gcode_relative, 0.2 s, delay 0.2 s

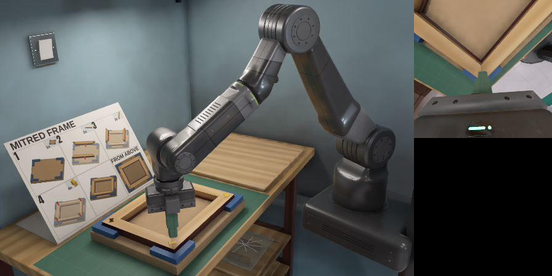R 273 523 902, 0 0 -100, -51 -86 0, 0. Base. Camera -390 1015 1470, 68 -63 -37, -69 -72 -3

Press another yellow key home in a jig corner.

G91 G1 X26.8 Y-36.9 Z-1.4 A0.1 B0.0 C-3.5 S32.0
